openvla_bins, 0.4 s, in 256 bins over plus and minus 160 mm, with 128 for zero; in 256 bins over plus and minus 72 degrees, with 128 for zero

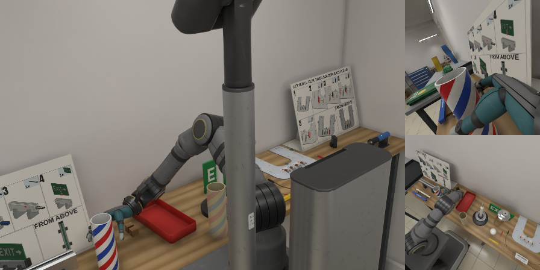R -273 285 1228, -6 68 -73, -99 2 10, 79, tips 13 -7 104, 18 86 105, 4 85 105. Base. Camera 831, -6 -92 -39

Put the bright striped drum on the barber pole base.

128 129 127 128 128 128 208 128 136 128 128 123 128 128 121 128 128 128 128
